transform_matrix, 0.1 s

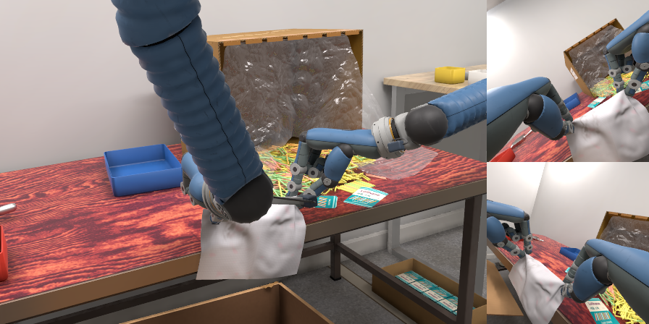R 526 329 70, 28 45 -85, 80 38 47, 0, tips 26 58 199, 31 82 200, 11 72 101, -19 69 90. L 501 538 88, 62 -6 -79, -78 8 -62, 0, tips 25 -60 199, 31 -85 201, 11 -71 104, -19 -68 92. Camera -400 870 473, 87 -39 -29, -42 -90 -6
right matrix: -0.529 0.800 0.284 0.526 0.810 0.376 0.449 0.329 0.252 0.468 -0.847 0.070; gripper: 0.000; thumb: 0.026 0.058 0.199; index: 0.031 0.082 0.200; middle: 0.011 0.072 0.101; ring: -0.019 0.069 0.090
left matrix: -0.105 -0.781 0.616 0.501 -0.995 0.085 -0.061 0.538 -0.004 -0.619 -0.786 0.088; gripper: 0.000; thumb: 0.025 -0.060 0.199; index: 0.031 -0.085 0.201; middle: 0.011 -0.071 0.104; ring: -0.019 -0.068 0.092

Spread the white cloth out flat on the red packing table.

right matrix: -0.520 0.801 0.297 0.549 0.821 0.373 0.432 0.328 0.235 0.468 -0.852 0.064; thumb: 0.027 0.071 0.195; index: 0.033 0.072 0.196; ring: -0.019 0.068 0.090
left matrix: -0.106 -0.749 0.654 0.520 -0.994 0.081 -0.068 0.538 -0.002 -0.657 -0.754 0.082; thumb: 0.027 -0.069 0.196; index: 0.032 -0.076 0.198; ring: -0.019 -0.068 0.093
